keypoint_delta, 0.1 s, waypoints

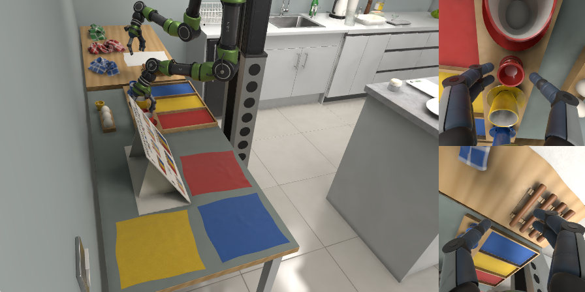R -450 708 1874, 1 100 0, 48 0 87, 70, tips 0 -44 146, 12 43 147, -12 43 147. L -319 822 1369, 0 100 0, -92 0 -40, 59, tips 0 39 146, 12 -38 147, -12 -37 147. Base. Camera 1685, 5 60 80, 100 -8 0

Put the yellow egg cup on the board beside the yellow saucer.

R483500455503500503497500496t500501500i500499500 L500482500t500500500i500500500m500499500 B499500500
